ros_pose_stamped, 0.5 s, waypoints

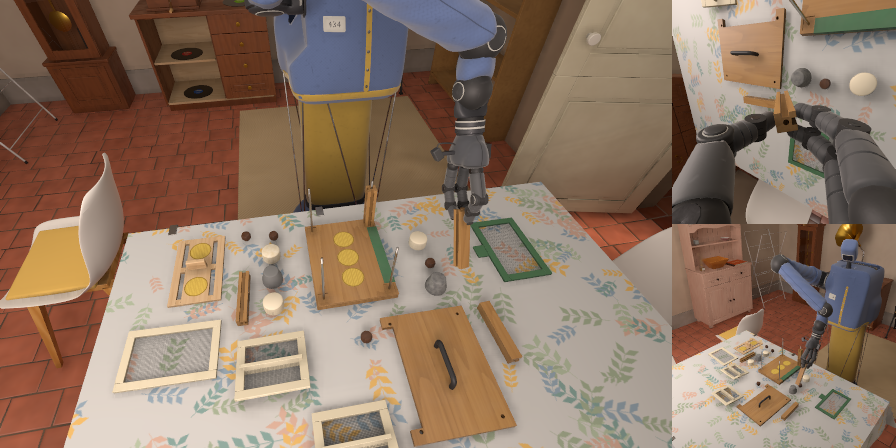R 777 158 218, 46 -1 -89, -89 -1 -46, 16, tips 0 -20 176, 15 21 178, -15 15 177. Base. Camera 1288 -224 785, -67 11 -73, 16 99 0
pose: {position: {x: 0.7767, y: 0.1580, z: 0.2176}, orientation: {x: -0.691, y: 0.683, z: -0.171, w: 0.164}}
gripper: {position: 0.0159}
thumb: {thumb_x: 0.0000, thumb_y: -0.0203, thumb_z: 0.1760}
index: {index_x: 0.0152, index_y: 0.0212, index_z: 0.1780}
middle: {middle_x: -0.0152, middle_y: 0.0149, middle_z: 0.1772}
base: {forward: 0.0000, left: 0.0000, turn_left: 0.000}

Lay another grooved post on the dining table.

pose: {position: {x: 0.7655, y: 0.1927, z: 0.1256}, orientation: {x: -0.673, y: 0.666, z: -0.232, w: 0.223}}
gripper: {position: 0.0011}
thumb: {thumb_x: 0.0000, thumb_y: -0.0147, thumb_z: 0.1739}
index: {index_x: 0.0152, index_y: 0.0133, index_z: 0.1760}
middle: {middle_x: -0.0152, middle_y: 0.0139, middle_z: 0.1769}
base: {forward: -0.0001, left: 0.0001, turn_left: 0.001}
